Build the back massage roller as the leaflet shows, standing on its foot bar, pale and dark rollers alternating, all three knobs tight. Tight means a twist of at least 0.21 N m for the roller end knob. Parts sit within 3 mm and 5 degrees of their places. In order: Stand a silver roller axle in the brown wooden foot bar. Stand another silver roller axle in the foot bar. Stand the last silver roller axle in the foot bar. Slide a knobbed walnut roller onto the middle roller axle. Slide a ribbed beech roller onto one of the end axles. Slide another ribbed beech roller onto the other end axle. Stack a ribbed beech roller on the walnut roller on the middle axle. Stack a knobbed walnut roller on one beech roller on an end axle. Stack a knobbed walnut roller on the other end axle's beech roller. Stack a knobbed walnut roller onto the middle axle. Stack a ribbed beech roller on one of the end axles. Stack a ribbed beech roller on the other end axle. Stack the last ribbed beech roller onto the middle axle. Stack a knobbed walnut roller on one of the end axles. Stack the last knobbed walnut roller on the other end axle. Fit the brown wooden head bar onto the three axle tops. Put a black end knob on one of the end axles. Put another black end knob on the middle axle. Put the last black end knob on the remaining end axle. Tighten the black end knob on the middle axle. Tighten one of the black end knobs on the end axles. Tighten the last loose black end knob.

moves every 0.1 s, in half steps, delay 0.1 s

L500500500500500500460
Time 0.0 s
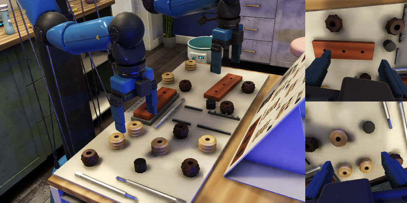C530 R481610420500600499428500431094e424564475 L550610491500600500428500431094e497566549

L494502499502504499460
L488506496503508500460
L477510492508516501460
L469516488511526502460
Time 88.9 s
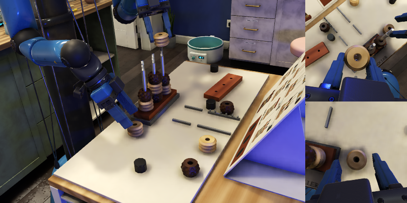C530 R476623443554584492485500401062e391582507 L499582488518584448402511484044e467582577

hold
L500500500
hold
L500500500
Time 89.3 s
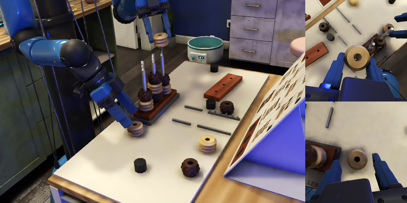C530 R476623443555583491485500401062e390582507 L499582488517584448402510484044e466582577

hold
L501500504
L500502507
L499504508
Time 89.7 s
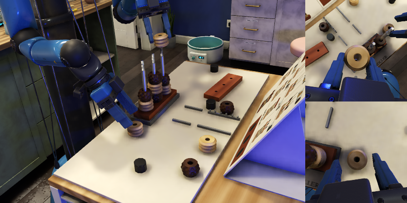C530 R476623443555583491485500401062e390582507 L499582488518584448402510484044e466582578

L497506507503500500500
L498506504
L498508501500500500500
L500510500
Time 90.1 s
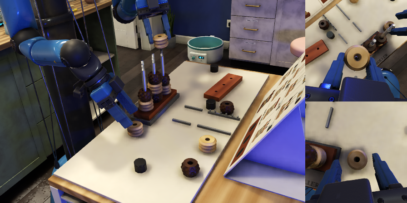C530 R476623443555583491485500401062e390582507 L499584489517584449402511484044e466582579

L501510502
L501510502
L502510499
L502508499
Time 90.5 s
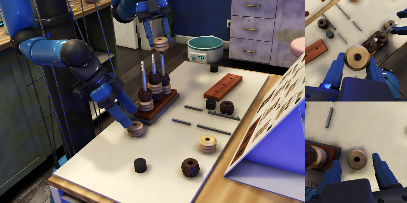C530 R476623443555583491485500401062e390582507 L499586489517584449402510484044e465582581

L500508500
L498510501
L497510502
L496508501
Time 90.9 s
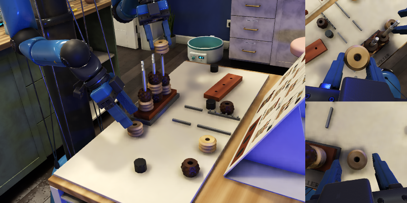C530 R476623443555583491485500401062e390582507 L499589489517584449402510484044e465582582

L497506500
L497508500
L497508500
L497508500
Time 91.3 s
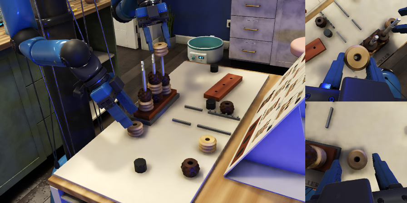C530 R476623443555583491485500401062e390582507 L498590489517584449402510484044e464583583

L497510500
L500510500
L500508500
L500504500
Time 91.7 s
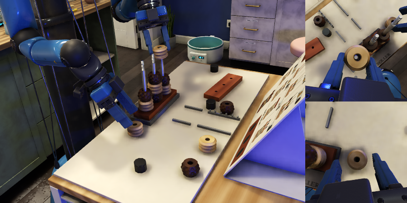C530 R476623443555583491485500401062e390582507 L498593489517584449402510484044e464583584

hold
hold
R502512499 L501502502500500503500
R503526498 L503506500499500506500
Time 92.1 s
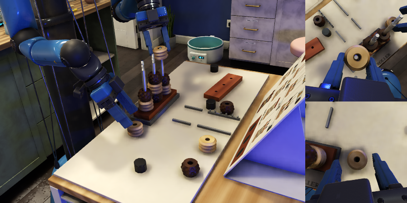C530 R476623443555583491485500401062e390582507 L498593489517584449402510484044e464583585

R503536498 L506512501497500510500
R503540498 L507516503496500512500
R503530498 L506530505497500510500
R502514499500500500460 L505544504497500507500
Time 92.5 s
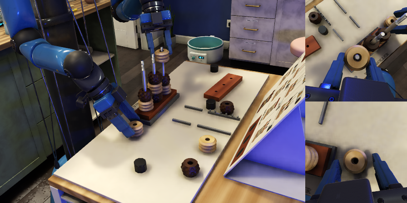C530 R477631442555583492485500401062e391582506 L499596490511584447401502484044e463583585

R500504500500500500460 L501550502
R500502500500500500460 L500546500
L499530498
L500514500500500500515
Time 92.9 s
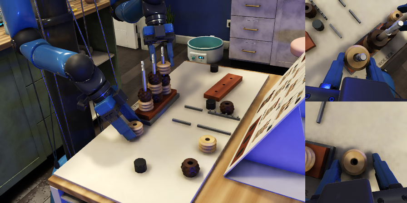C530 R477632442555583492485500401062e391582506 L500607490509584447401500484044e462583589

L500506500500500500508
hold
hold
R498498501500500500460
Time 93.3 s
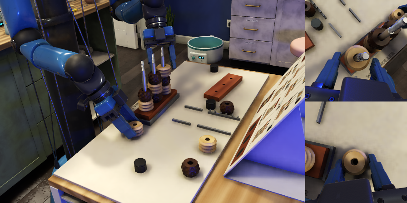C530 R477632442555583492485500401048e391582506 L500608490509584446401500484059e461583590

R498500501498500501490
R500498500498500501490
R501488502500500500490
R501472502 L500498503
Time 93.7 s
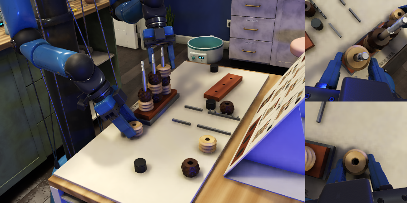C530 R477632442554584491485499401044e391582506 L500608490509584446401500484052e461583590

R500452507500496500500 L497492510
R502434513500492500500 L493486522
R505420521500486500500 L492480537
R506410525499482498500 L491474546
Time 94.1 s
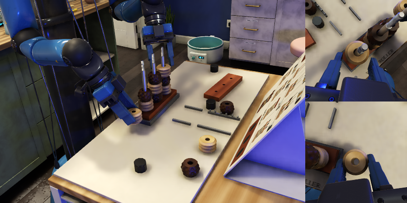C530 R477622444555583493488499401044e391582506 L499607492509584447401500484052e461583591

R504402527499478498500 L493476539
R503398525498476497500 L496484525
R505398521497476495500 L498492511
R509400523498476494500
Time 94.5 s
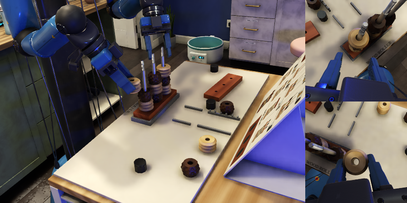C530 R478601450556583500503497400044e394582503 L498602500509584446401500484052e457582597

R519412533501472492500
R526430543504472492500
R526462547505474494500
R522492545507480495500
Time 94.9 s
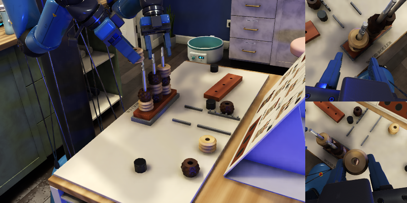C530 R482581458560579513525497403044e400580497 L498601500509584446401500484052e457582597

R514506530505488497500
R505510514
R501506504500498500500
hold
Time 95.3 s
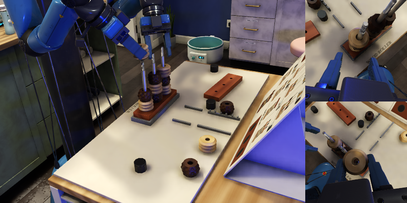C530 R485582464560578520532499405044e401580498 L498601501509584446401500484052e457582597

R499500498
hold
R500500500
R500502500
R500506500
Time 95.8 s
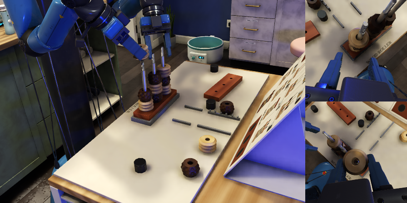C530 R485582463560578520533499406044e401580498 L498601501509584446401500484052e457582597

R500510500
R502510499
R502510499
R500510500
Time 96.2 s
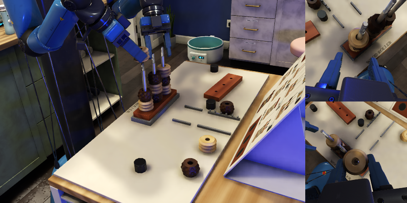C530 R485584463560578520533499405044e400580498 L498601501509584446401500484052e457582597

R498510501
R498510501
R498510501
R500510500
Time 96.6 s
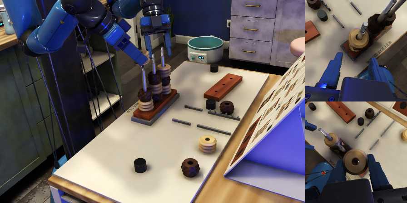C530 R485587463560578520533499406044e399580499 L498601501509584446401500484052e457582597

R500508500
R498508501
R497508500
R496510498
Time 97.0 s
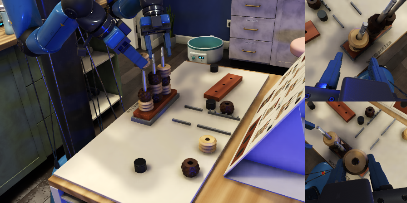C530 R485589463560578520533499405044e398581500 L498601500509584446401500484052e457582597

R497510500
R497510500
R500512500
R500512500
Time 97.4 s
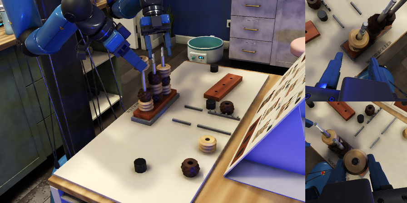C530 R484591463560578520533499406044e397581501 L498601501509584446401500484052e457582597

R500510500
R500506500
R500502500
hold
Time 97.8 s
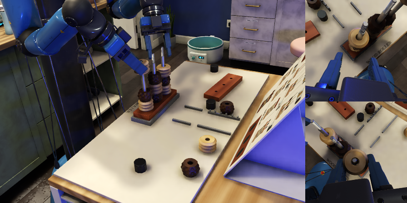C530 R484594463560578520533499406044e397581501 L498601501509584446401500484052e457582597

hold
R500502500500500503500
R501506502499500506500
R504512502497500510500
R506518501495500511500
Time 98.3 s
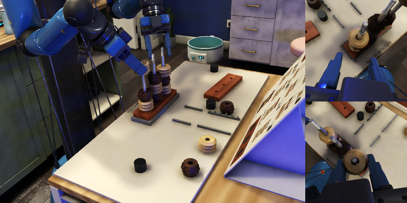C530 R485594463558579519533499405044e397581501 L498601501509584446401500484052e457582597

R506530501497500510500
R504542502500500507500
R501550502500500503500
R498546501
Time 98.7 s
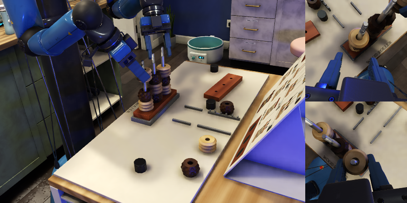C530 R486601463552583518533500406044e399581501 L498601501509584446401500484052e457582597

R497530500
R499514498500500500515
R500506500500500500508
hold
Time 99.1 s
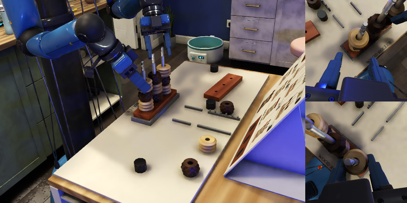C530 R486608463552583518533500406044e397581503 L498601501509584446401500484052e457582597

hold
hold
hold
R497498500
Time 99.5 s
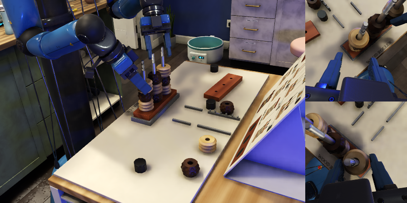C530 R486609463552583518533500406052e397581503 L498601501509584446401500484052e457582597

R489492495
R480486492
R468478486501502502500
R461474473501504502510
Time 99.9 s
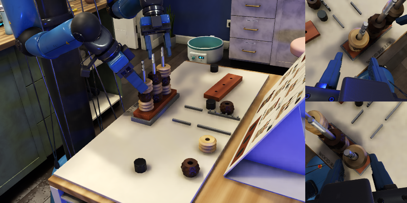C530 R482606462552584518533500405052e396581503 L498601501509584446401500484052e457582597

R474476453501512502500
R496482432501520502500
R527490417501528502500
R553496408501534502500
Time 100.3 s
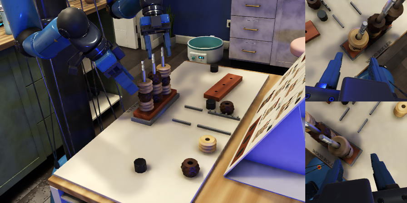C530 R478602452553584514524501403056e397581500 L498601501509584446401500484052e457582597

R570508416501536502500
R581518430503536500500
R588526447502534499500
R594532463499532498500
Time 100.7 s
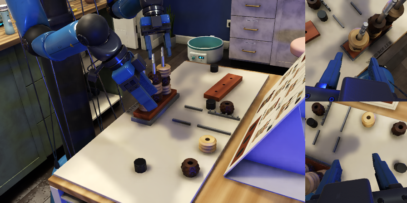C530 R492604434554584502498503400062e408576489 L498602500509584447401500484052e457582597

R597542475498530497500
R598550479498528497500
R587554475496526498500
R571552472494526499500
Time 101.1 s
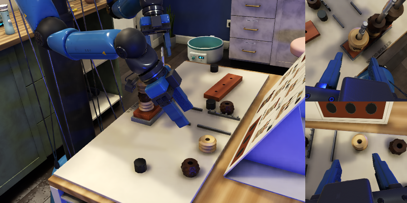C530 R515615426554583488473503404062e420570484 L498601501509584446401500484052e457582597

R547542474496520501500
R528528480497514502500
R512514489
hold
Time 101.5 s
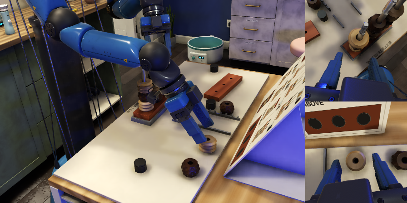C530 R525623420550584478460500408062e430563479 L498602500509584447401500484052e457582597

hold
hold
R501510504 L513500505503500498503
R502520506 L533502508505502497500
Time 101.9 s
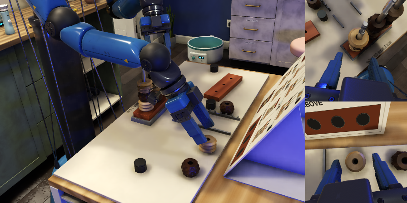C530 R525623420550584478460500408062e431563479 L498601501509584447401501484052e457582597

R502534506 L555508508508508494500
R502540506 L572512501511512495500
R501530504 L582516484510516497495
R500516503498500501460 L584520467509520499500
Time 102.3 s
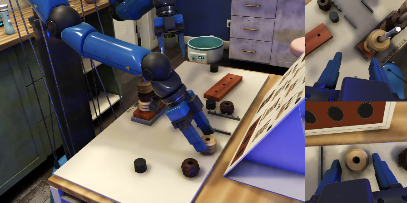C530 R525631421550584478460500408062e432562479 L511604501509587452401505491055e461583590

R500508500500500500460 L580524450507524500500
R498502501500500500460 L573526441503526500505
R500498500 L567528435500526503500
R500500503500500500460 L560530433498526504500
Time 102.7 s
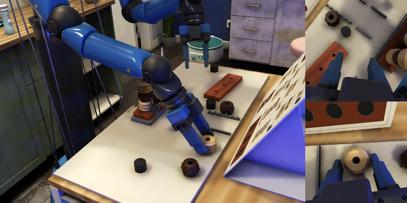C530 R525632421550584478460500408049e432562479 L529610489499589454401504510050e475581574

R500500500500500500460 L555530429495526503500
R500500500500500500490 L552532428493524505500
R500500500500500500490 L548534429492522506500
R500498500500500500490 L543534433491520504500
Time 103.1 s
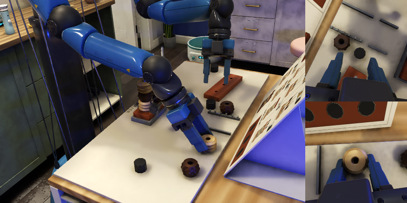C530 R525632421550584478460500408044e432562479 L541617474486587453405500530050e491573559

R500488500 L531526451491516501500
R498474501 L518518470494510502500
R495452506 L506508488
R490432514502500499500 L500500497
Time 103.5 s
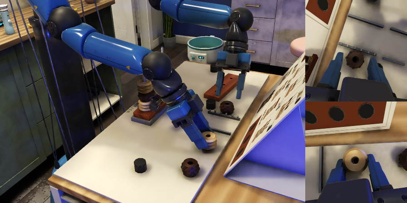C530 R525628421550584478460500408044e432563480 L547622464478584451408499540050e503564549

R482422530504500499500 L498500501499500498500
R475418545504500499500
R466420556504502499500 L498500501
R462422564504502499500
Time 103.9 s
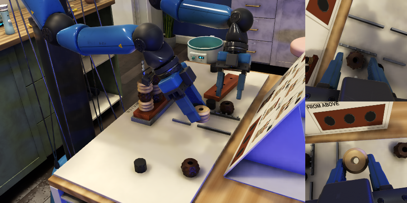C530 R520611429551584479460502409044e426568485 L547622464478584450408500540050e503563548

R459426566503502498500
R457432567503504498500
R457434570502504496500
R458436572501504494500
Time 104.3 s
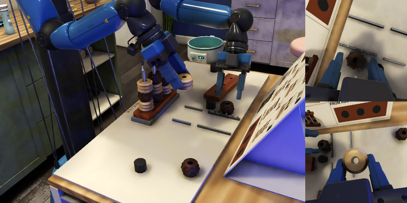C530 R511595444552583480457505410044e418574493 L547622464478584450408500540050e503563548

R457444577500506493500
R456452583498508494500
R454462587498508494500
R453474585499508496500
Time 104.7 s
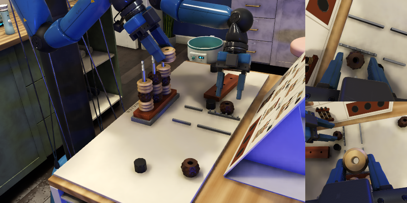C530 R503584459555580476453506412044e409579501 L547622464478584450408500540050e503563548

R455490571500506497500
R461502552502504499500
R476508529
R493510510
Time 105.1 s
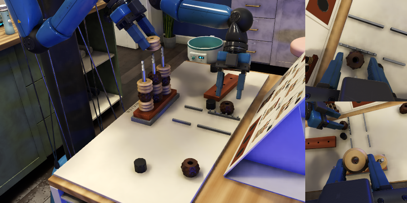C530 R492581476555579474449507414044e399582508 L547622464478584450408500540050e503563548

R500508500
hold
hold
hold
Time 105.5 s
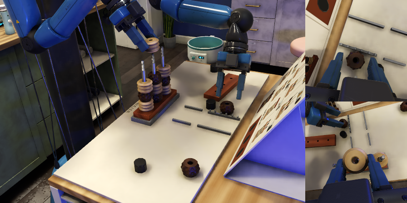C530 R492582476555579474449507414044e397582509 L547622464478584450408500540050e503563548

R498498501
hold
hold
R498498501
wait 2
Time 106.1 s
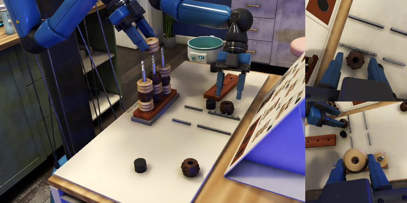C530 R492582476555579474449507414044e397582509 L547622464478584450408500540050e503563548

hold
R500502500
R500506500
R500508500
R500508500
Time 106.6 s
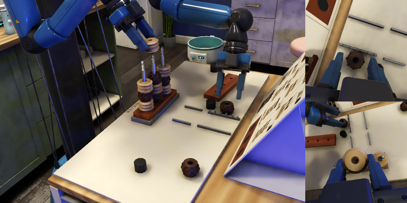C530 R492582476555579474449507414044e396582509 L547622464478584450408500540050e503563548

R500508500
R500508500
R501510502
R500510503
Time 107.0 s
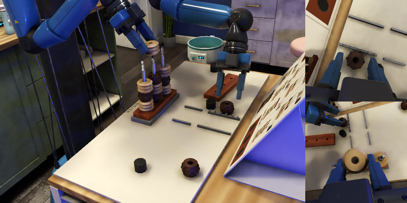C530 R492585476555579474449507414044e395582510 L547622464478584450408500540050e503563548

R498510504
R497510502
R497510500
R497510500
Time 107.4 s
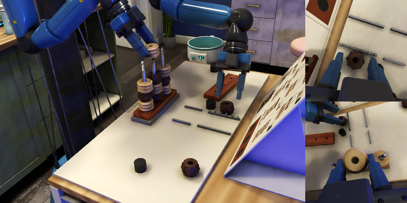C530 R492587476555579474449507414044e393582510 L547622464478584450408500540050e503563548

R497510500
R497510500
R497510500
R497510500
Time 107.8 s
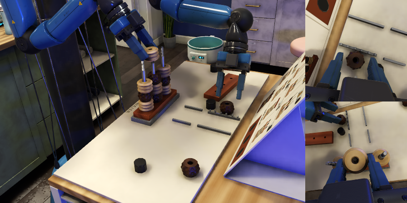C530 R491589476555579474449507414044e392582511 L547622464478584450408500540050e503563548

R497510500
R497510500
R499510498
R500510497
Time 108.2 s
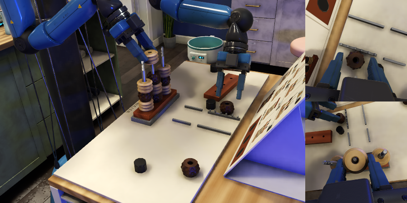C530 R491592476555579474449507414044e390582511 L547622464478584450408500540050e503563548

R502508499
R500502500
hold
hold
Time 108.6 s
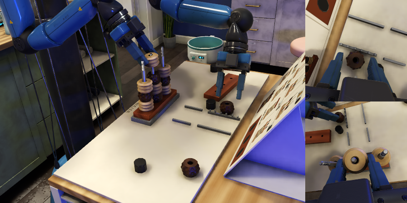C530 R491594476555579474449507414044e389583511 L547622464478584450408500540050e503563548

hold
L498502501
L498506501
L498508501
L498508501
L500510503
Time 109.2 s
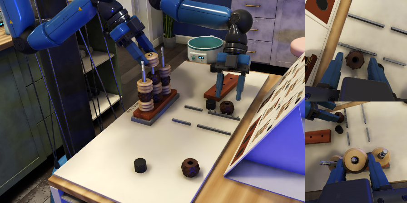C530 R491593476555579474449507414044e389583511 L547624464478584450408500540050e503563548

L500510503
L500510503
L500508503
L500508503
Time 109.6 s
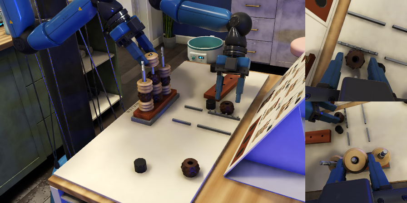C530 R491593476555579474449507414044e389583511 L547626464478584450408500540050e503563549

L500510500
L500510500
L497510500
L498510501
